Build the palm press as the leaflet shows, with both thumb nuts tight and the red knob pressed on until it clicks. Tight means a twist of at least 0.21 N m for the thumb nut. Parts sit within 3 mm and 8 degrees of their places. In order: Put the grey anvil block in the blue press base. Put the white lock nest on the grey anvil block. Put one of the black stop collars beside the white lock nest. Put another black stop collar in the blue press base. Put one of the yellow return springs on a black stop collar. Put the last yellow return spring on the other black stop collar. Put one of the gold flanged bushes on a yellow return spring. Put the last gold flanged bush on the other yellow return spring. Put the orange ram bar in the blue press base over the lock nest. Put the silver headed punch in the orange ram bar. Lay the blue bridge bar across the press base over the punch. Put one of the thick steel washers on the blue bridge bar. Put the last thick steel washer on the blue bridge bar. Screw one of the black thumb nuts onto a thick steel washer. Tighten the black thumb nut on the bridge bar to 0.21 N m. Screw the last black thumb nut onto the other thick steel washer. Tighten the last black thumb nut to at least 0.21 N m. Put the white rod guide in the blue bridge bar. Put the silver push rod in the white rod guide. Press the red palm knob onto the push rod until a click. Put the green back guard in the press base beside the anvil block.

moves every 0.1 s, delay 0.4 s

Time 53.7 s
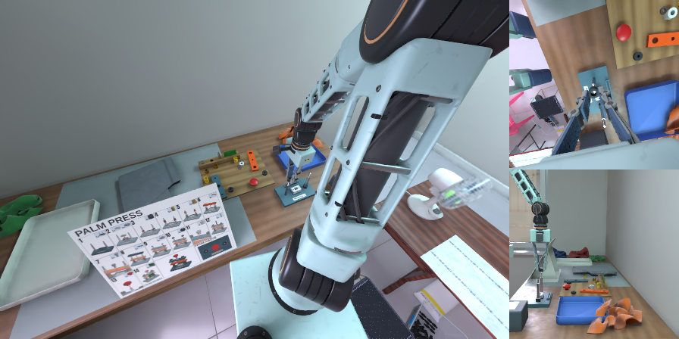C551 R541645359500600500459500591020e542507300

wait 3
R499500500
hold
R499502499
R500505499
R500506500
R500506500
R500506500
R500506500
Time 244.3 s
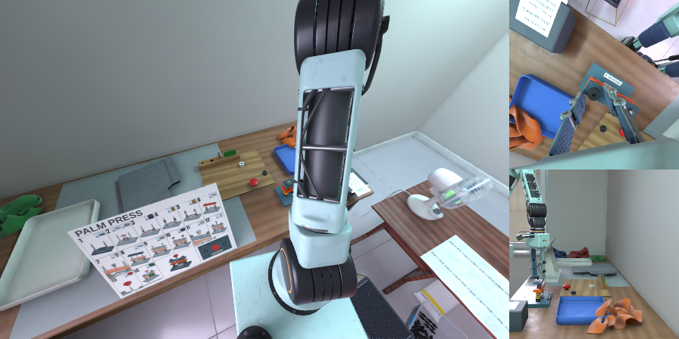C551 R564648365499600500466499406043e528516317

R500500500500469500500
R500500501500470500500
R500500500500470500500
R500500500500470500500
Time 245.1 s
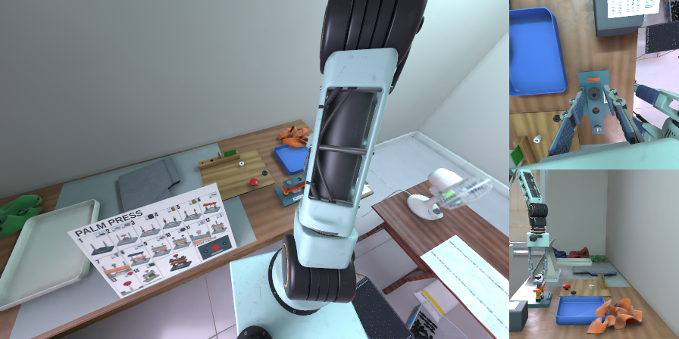C551 R566648365500600499556499417043e535514314

R500500500500476500500
R500500501500487500500
hold
hold
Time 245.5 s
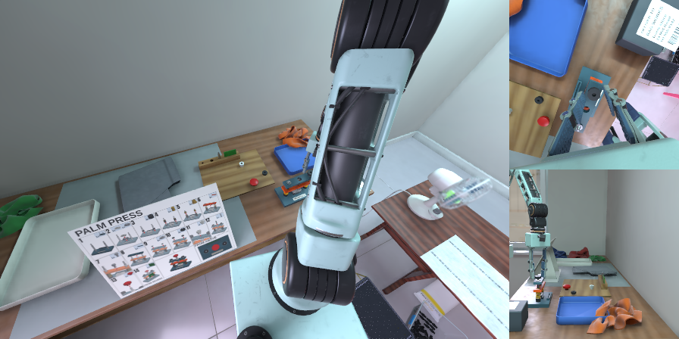C551 R567648366500600499587499451043e539514313

hold
hold
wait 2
R500500500500500500460
R500500500500500500460
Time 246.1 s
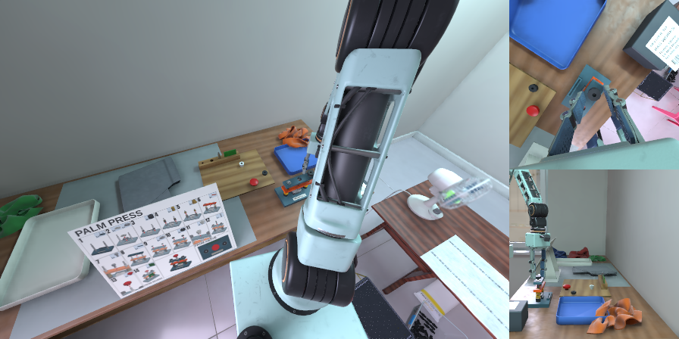C551 R567648367501600499596499472043e540513312

R500500500500500500460
hold
hold
hold
hold
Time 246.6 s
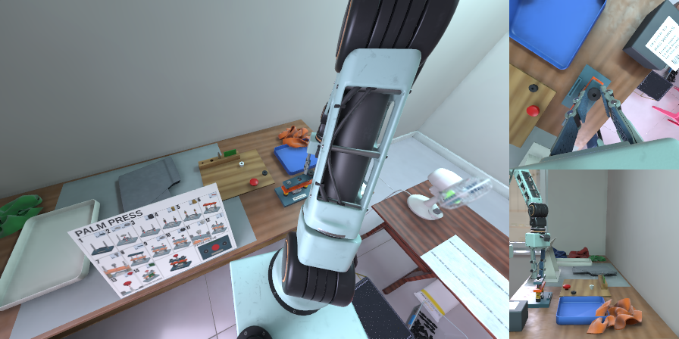C551 R567648366501600499596499472029e540513312

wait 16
R500500500500508500500
R500500500500524500500
R500500500500536500500
R500500500500539500500
R500500500500539500500
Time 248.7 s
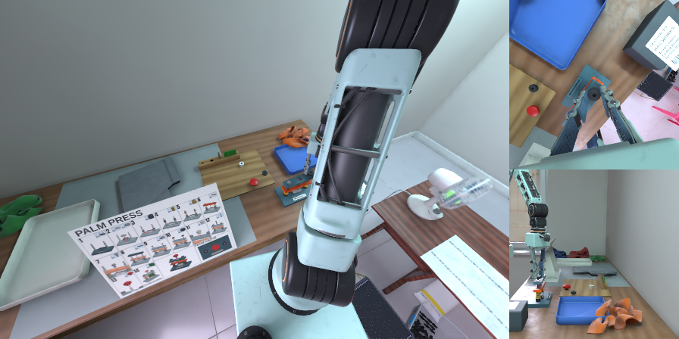C551 R567648366501600499596499471028e540513312

R500500500500539500500
R500500500500532500500
R500500500500516500500
hold
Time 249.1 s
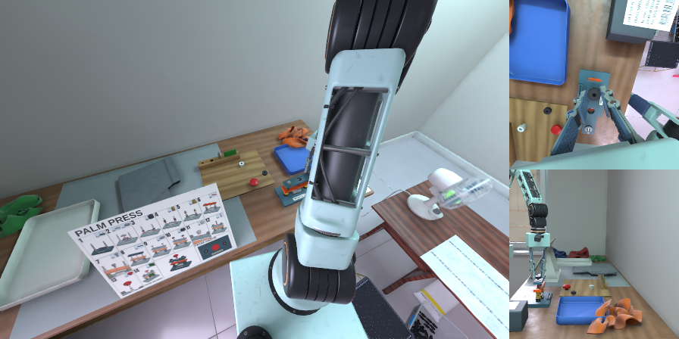C551 R567648365500600499568499427028e537514314

hold
R500499500500500500515
hold
R500500500
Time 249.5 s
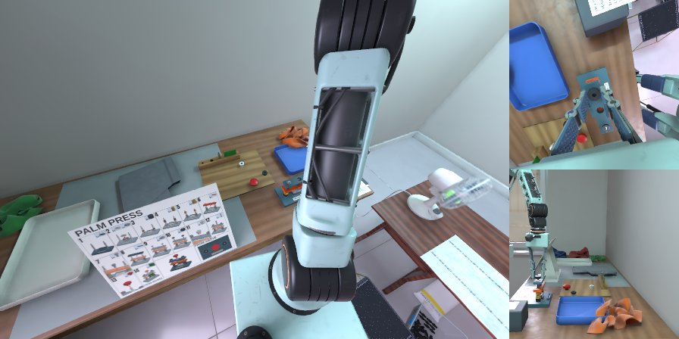C551 R566648365500600499537499407028e534515315

hold
hold
hold
hold
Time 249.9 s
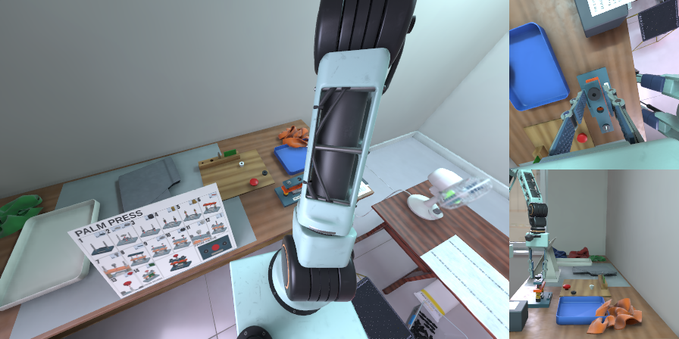C551 R566648365500600499537499407043e534514315

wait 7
R500500500500500500460
R500500500500500500460
R500500500500500500460
R500500500500500500467
hold
hold
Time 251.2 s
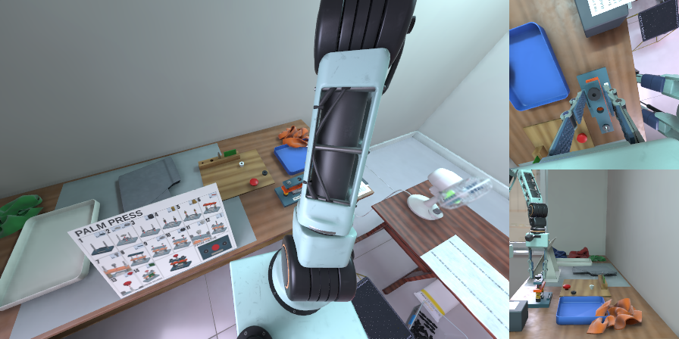C551 R566648365500600499537499407038e534515315

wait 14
R500500500500503500500
R500500500500509500500
R500500500500514500500
R500500500500515500500
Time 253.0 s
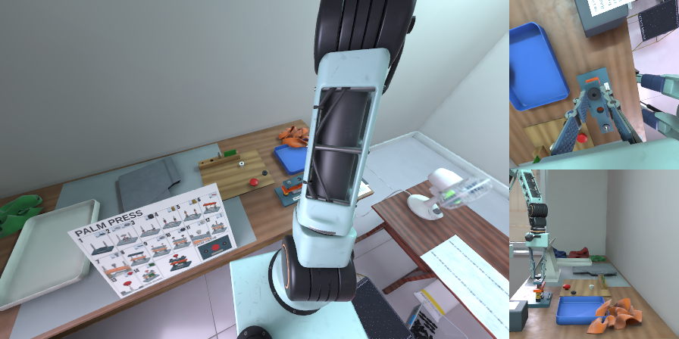C551 R566648365500600499537499407028e534515315

R500500500500515500500
R500500500500515500500
R500500500500515500500
R500500500500516500500
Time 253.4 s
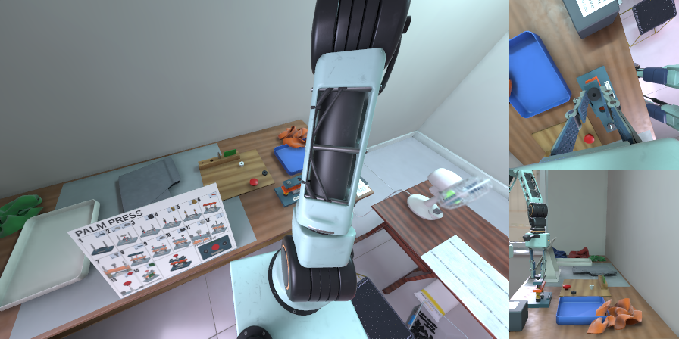C551 R565648365499600499523499403028e533515315

R500500500500516500500
R500500500500515500500
R500500500500515499500
R500500500500515499500
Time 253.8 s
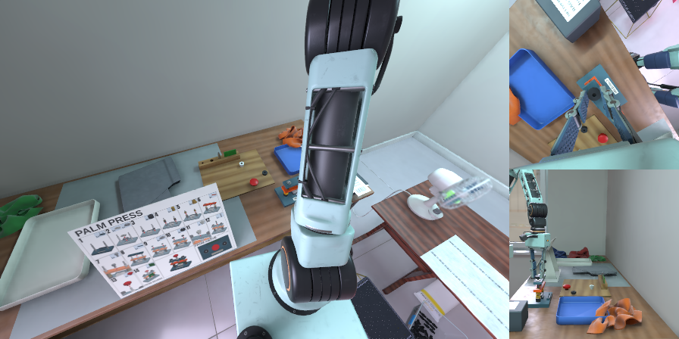C551 R565648365499600499500499400028e531515316

R500500500501515500500
R500500500501515500500
R500500500500515500500
R500500500500515499500
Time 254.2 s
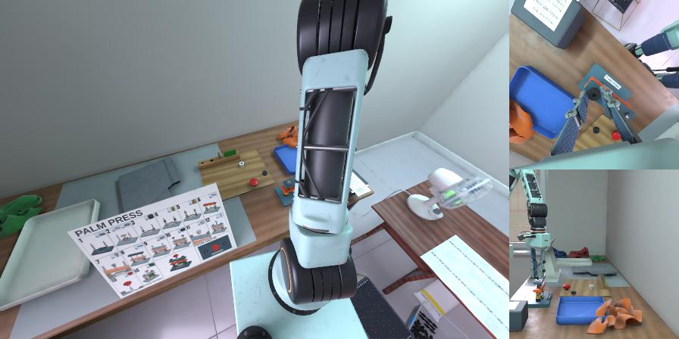C551 R564648365500600499477499403028e529516317

R500500500500515499500
R500500500500516500500
R500500500500513500500
hold
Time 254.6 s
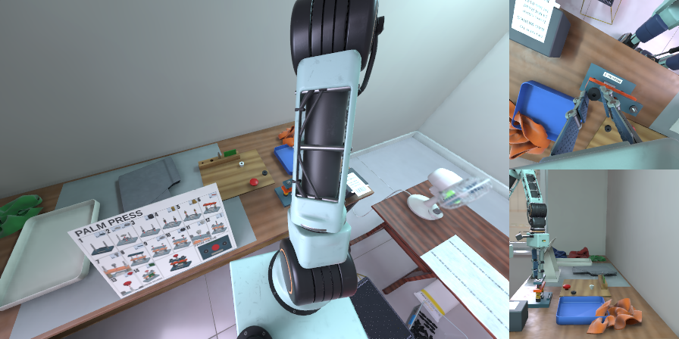C551 R564648365499600499458499409028e528516317

hold
R500500500500502500500
R500500500500513500500
R500500500500526500500
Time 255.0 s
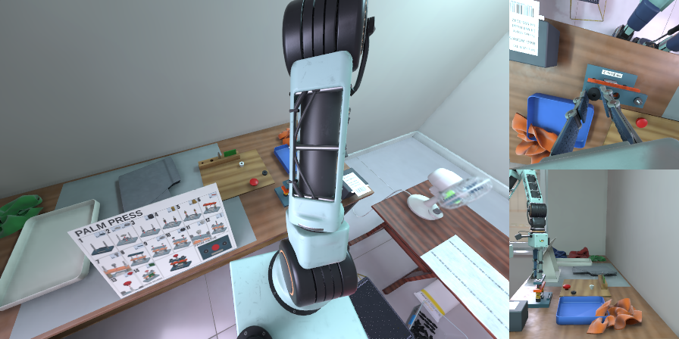C551 R563648366499600499438499421028e525517318

R500500500500533500500
R500500500500535499500
R500500500500535499500
R500500500499535500500
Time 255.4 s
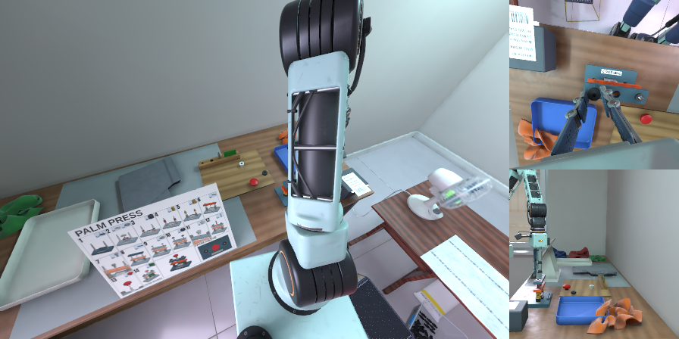C551 R563648366499600499428499431028e525517318

R500500500499533500500
R500500500500533499500
R500500500500534499500
R500500500500535499500
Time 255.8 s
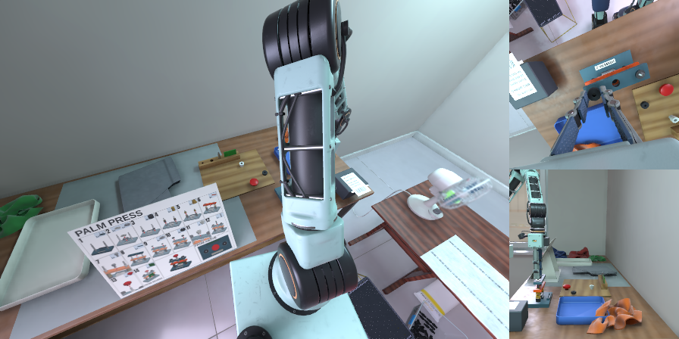C551 R563648367499600500403499477028e520519320

R500500500499535499500
R500500500499533499500
R500500500500521499500
R500500500500508499500
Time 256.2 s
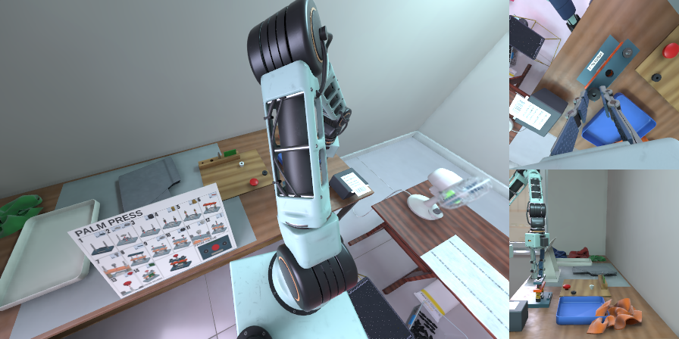C551 R563648368499600500402499521028e515522322

hold
hold
R500500500500500500516
hold
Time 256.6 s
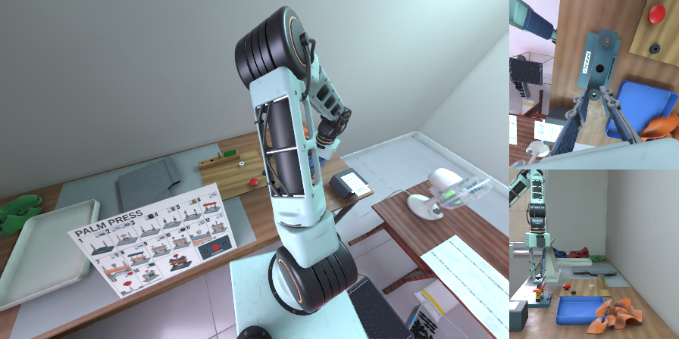C551 R563648369500600500421500561028e510525324

hold
hold
hold
hold
hold
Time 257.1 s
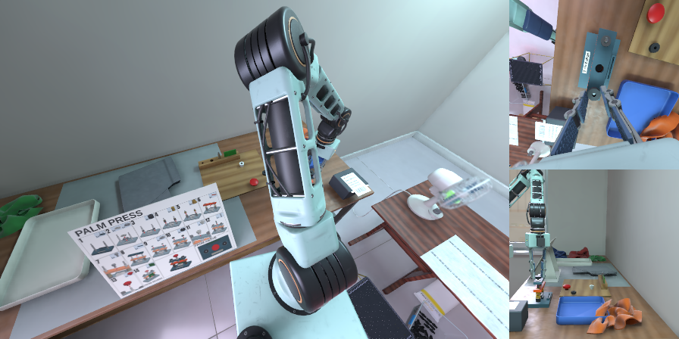C551 R563648369500600500422500562036e510525324

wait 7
R500500500500494500500
R500500500500482500500
R500500500500473500500
R500500500500469500500
R500500501500469501500
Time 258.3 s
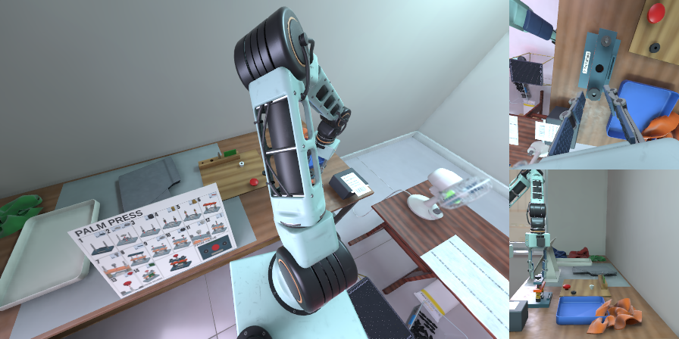C551 R563648369500600500421500561044e510525324

R500500501500469501500
R501500500501470500500
R500500500501470500500
R500499500500470500500
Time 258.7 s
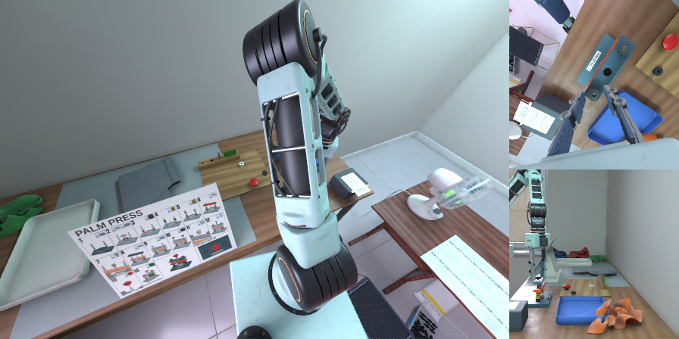C551 R563648368500600499403500525044e513522323

R500499500500469500500
R500500499500469501500
R500500499500470501500
R500500500500470500500
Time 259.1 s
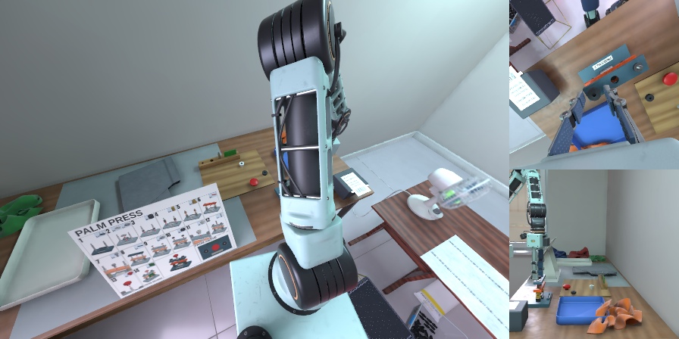C551 R563648368500600500402500479044e518520321

R500500500500469500500
R500500500500470500500
R500500500500470501500
R500500500500470501500
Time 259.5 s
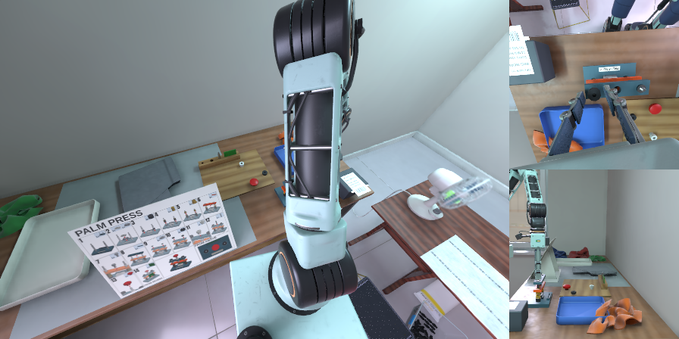C551 R563648366499600499422499437044e523518319

R500500500500470500500
R500500500500470500500
R500500500500470500500
R500500500500469501500
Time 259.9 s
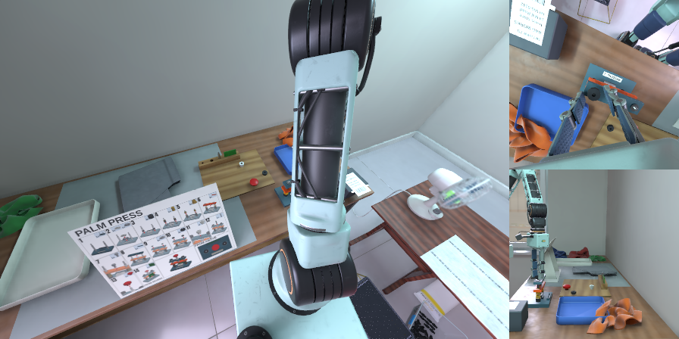C551 R564648365499600499453499412044e527516318

R500500500500469501500
R500500500501470500500
R500500500501470500500
R500500500500469500500
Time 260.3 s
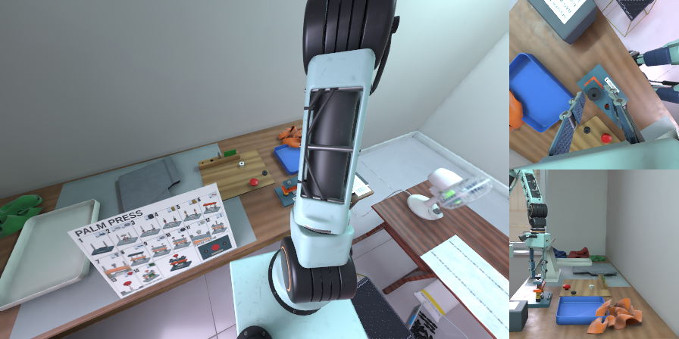C551 R565648365500600499497499400044e531515316

R500500500500470501500
R500500500500470501500
R500500500500476500500
R500500501500488500500
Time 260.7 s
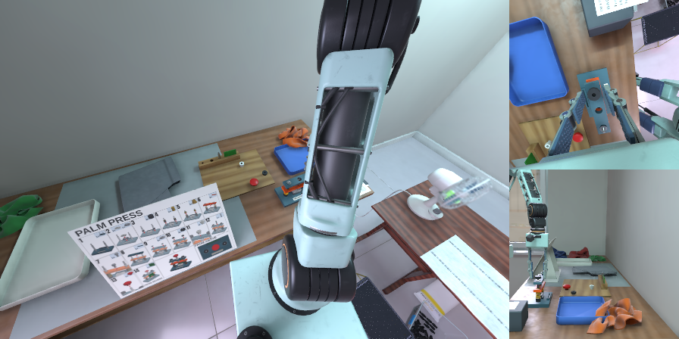C551 R566648365500600499548500412044e535514315

R499500500
hold
hold
hold
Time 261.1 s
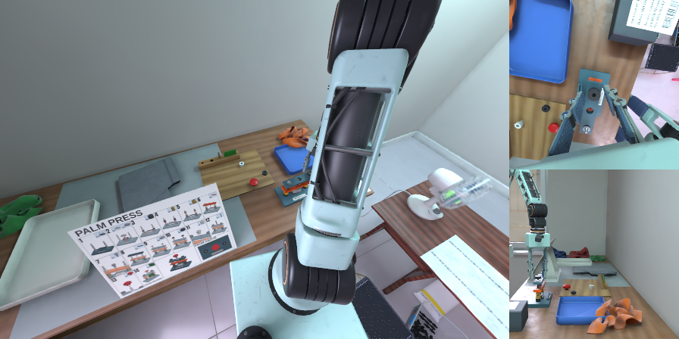C551 R567648366499600499578500437044e538514314

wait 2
R500500500500500500460
R500500500500500500460
R500500500500500500460
R500500500500500500467
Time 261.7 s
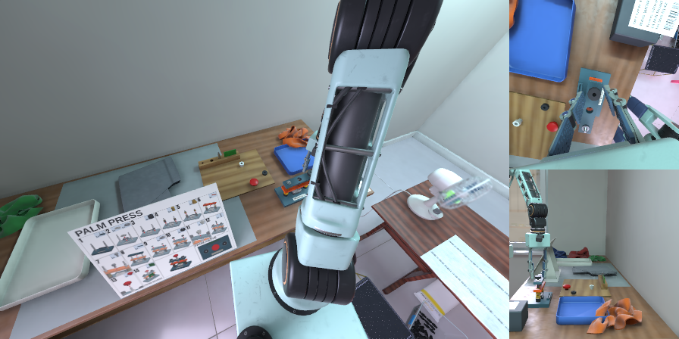C551 R567648366499600499578500438044e538514314

hold
hold
hold
hold
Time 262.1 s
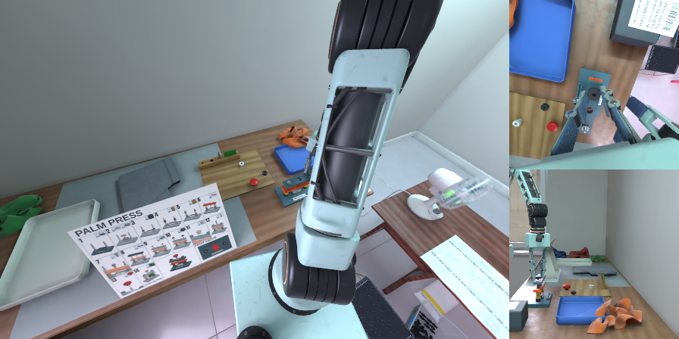C551 R567648366499600499578500438028e538514314

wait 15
R500500500500507500500
R500500500500523500500
R500500500500535499500
R500500501500539499500
R500500501499540500500
R500500500499539500500
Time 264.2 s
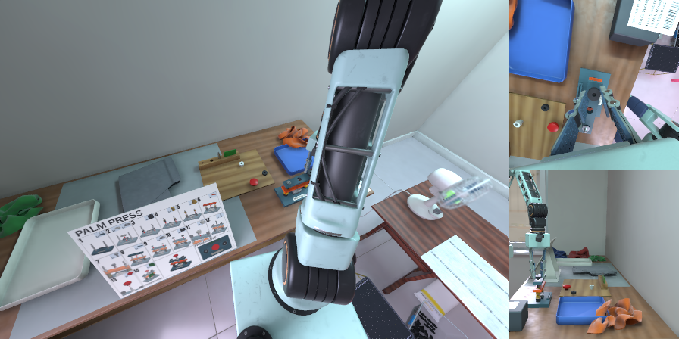C551 R567648366499600499577500437028e538514314

R500500500500539499500
R500500500500539499500
R500500500499538499500
R500500500499540499500
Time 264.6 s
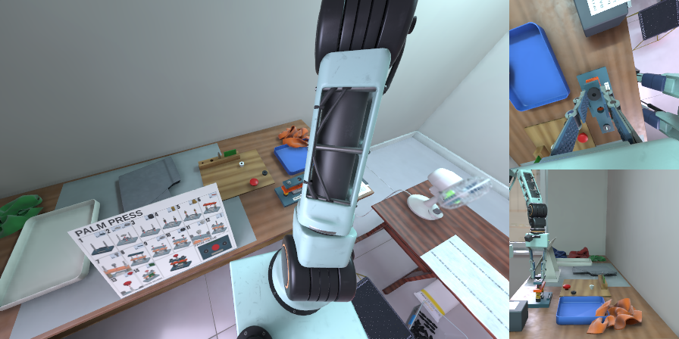C551 R565648365499600499529499404028e534515315

R500500500500540500500
R500500500500539500500
R500500500499539500500
R500500500499540499500
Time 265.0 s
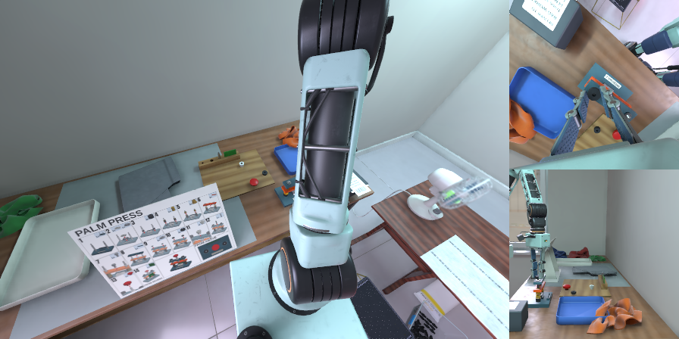C551 R564648365499600499478499402028e529516317

R500500500500539499500
R500500500500539500500
R500500500500540500500
R500500500499540499500
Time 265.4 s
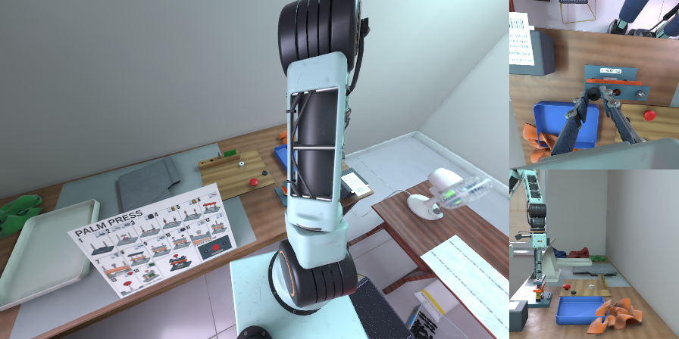C551 R563648366499600500422499438028e524518319

R500500500499539499500
R500500500500539499500
R500500500500539499500
R500500500499531499500
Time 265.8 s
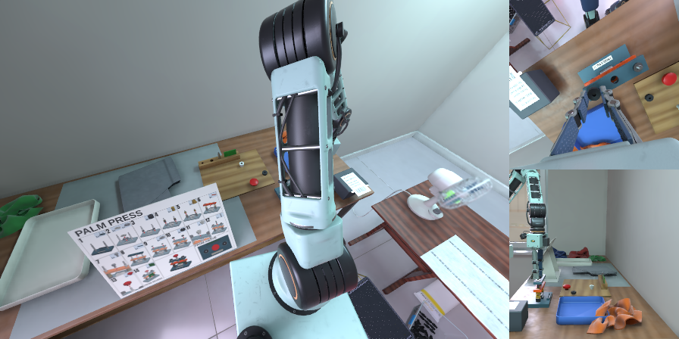C551 R563648368499600500401499485028e518520321

R500500500499517500500
hold
hold
R500500500500500500516
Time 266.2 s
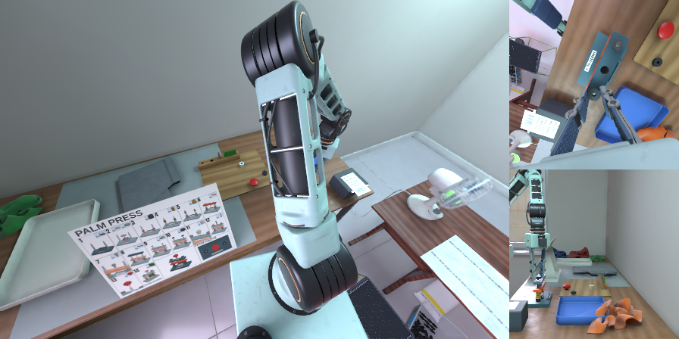C551 R563648369499600500413499550028e512524324

hold
hold
hold
hold
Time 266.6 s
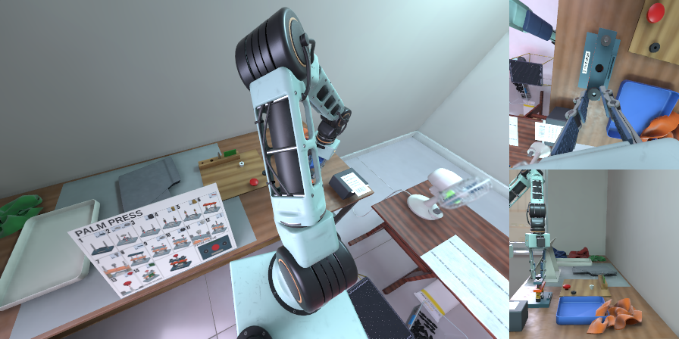C551 R564648369499600500422500562028e510525325

hold
hold
hold
hold
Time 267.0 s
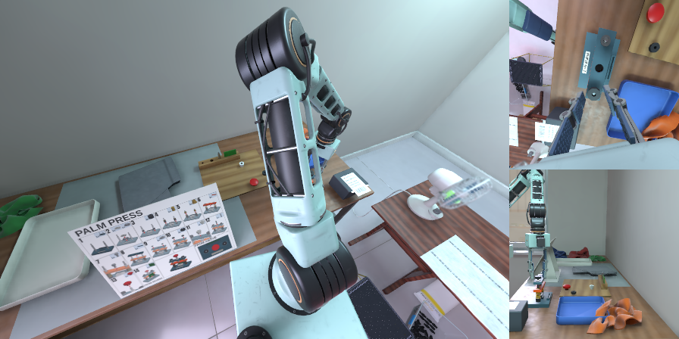C551 R564648369499600500422500562044e510525324

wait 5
R500500500500494500500
R500500500500482500500
R500500500500473500500
R500500500500470500500
R500500500500470501500
R500500500500469501500
R500500500501469500500
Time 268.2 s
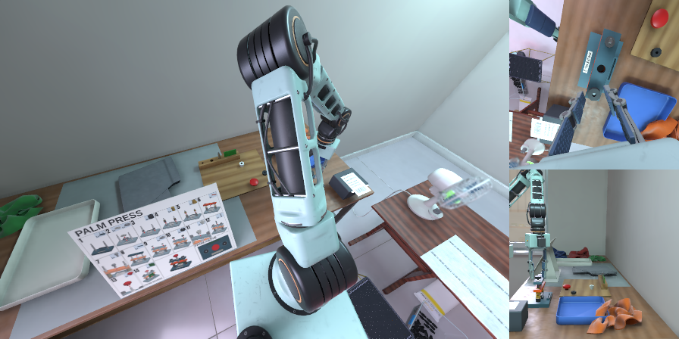C551 R563648369499600499415500552044e512524324

R500499500501469500500
R500500500500470500500
R500500500500470500500
R500500500500470501500
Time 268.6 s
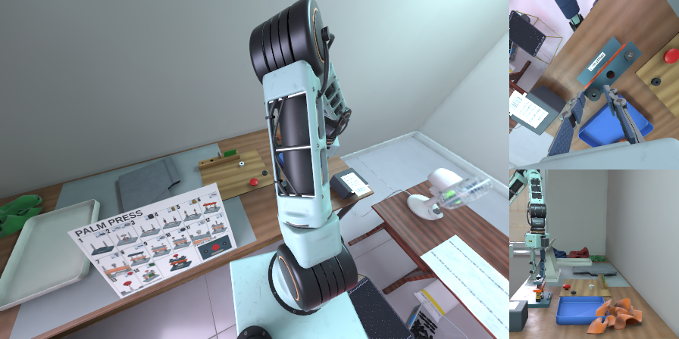C551 R563648368499600499401499515044e516521322

R500500499500470501500
R500500500500469500500
R500500500500470500500
R500500500500470500500
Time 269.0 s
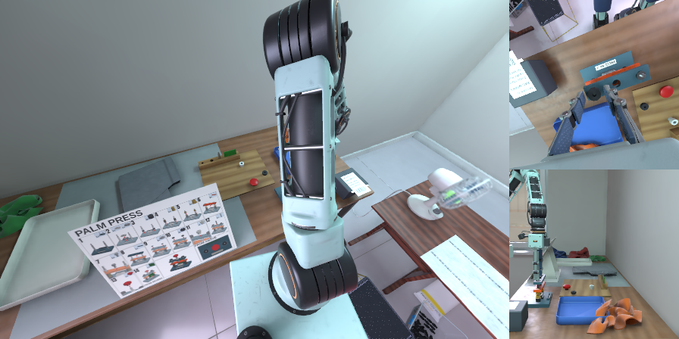C551 R563648367499600499407499463044e521519320

R500500500500469500500
R500500500500470501500
R500500500500470501500
R500499500500470500500
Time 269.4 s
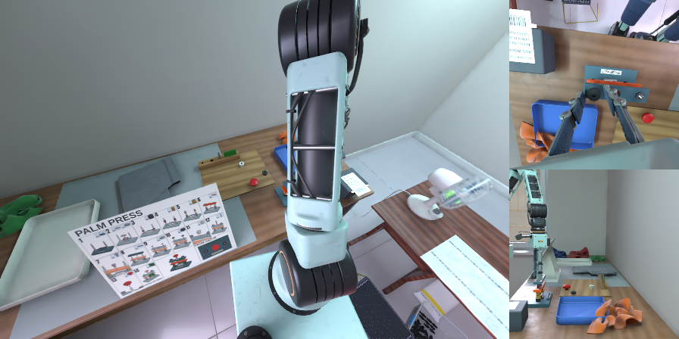C551 R563648366499600499434499425044e525517319

R499499500500470500500
R500500500500470501500
R501501500500470501500
R500500500500470500500
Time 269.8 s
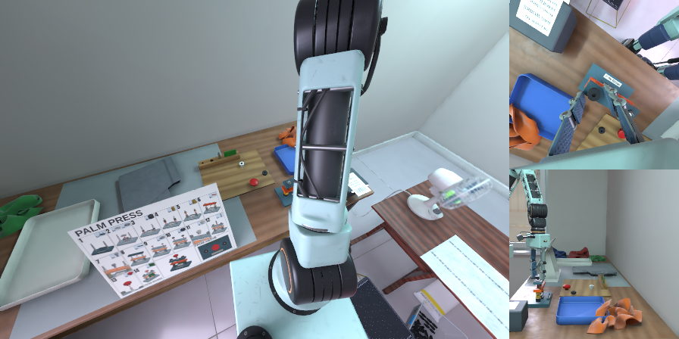C551 R564648365499600499475498403044e529516317

R499500500501470500500
R500500500501470500500
R501500500500469500500
R500500500500470500500
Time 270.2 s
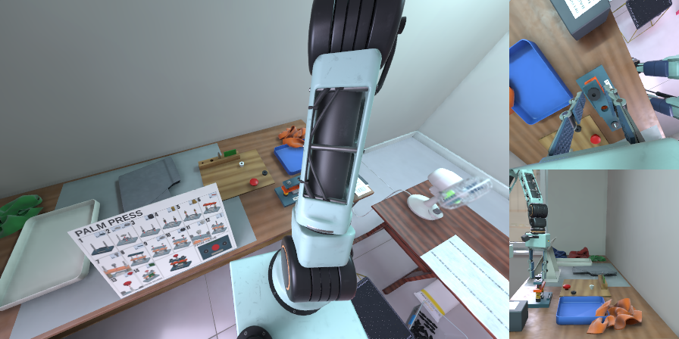C551 R565648365499600498520498402044e533515316

R500500500500476501500
R500500500500488501500
R500500500500497500500
hold
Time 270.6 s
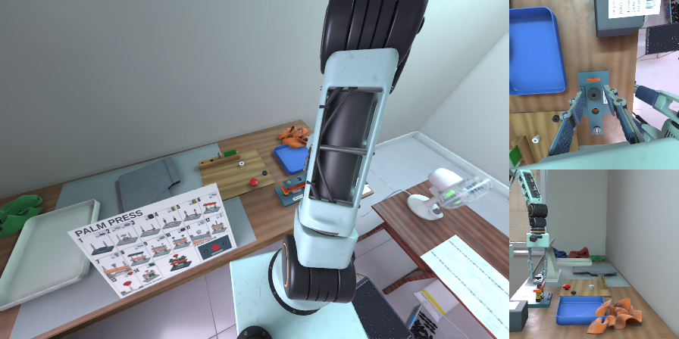C551 R566648365500600499562499422044e536514314

R500500500
hold
hold
hold
